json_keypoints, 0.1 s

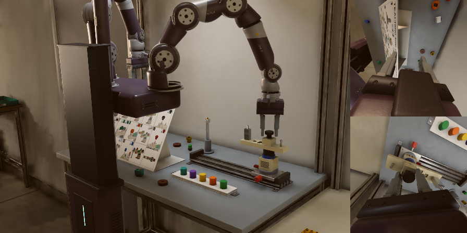R 328 -450 197, 0 0 -100, -54 84 0, 38. L 297 245 322, 0 0 -100, 100 -8 0, 62. Base. Camera -906 -1214 623, 68 69 -24, 71 -71 -3
{"right": {"points": [328.4, -450.9, 317.5, 343.8, -474.7, 197.4, 312.8, -425.9, 197.6]}, "left": {"points": [296.7, 245.0, 441.6, 337.2, 241.5, 321.6, 255.8, 248.3, 321.7]}, "base": [0.0, 0.0, 0.000]}

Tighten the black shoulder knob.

{"right": {"points": [329.1, -449.3, 317.4, 354.1, -463.4, 197.4, 303.5, -435.3, 197.5]}, "left": {"points": [296.5, 244.8, 441.7, 337.1, 241.4, 321.7, 255.6, 248.1, 321.7]}, "base": [0.1, 0.0, 0.000]}
